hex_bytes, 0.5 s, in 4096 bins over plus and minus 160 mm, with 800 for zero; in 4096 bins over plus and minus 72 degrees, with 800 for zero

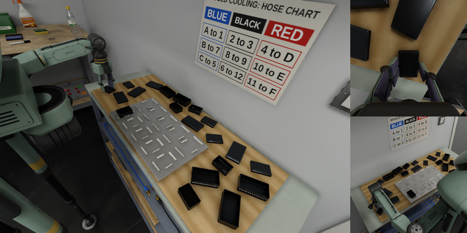R -358 510 824, 1 100 0, -55 0 -83, 47. Base. Camera 1392, 5 65 76, 100 -7 0

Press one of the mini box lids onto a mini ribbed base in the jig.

90B86D58E8097F86F7AEE800800800
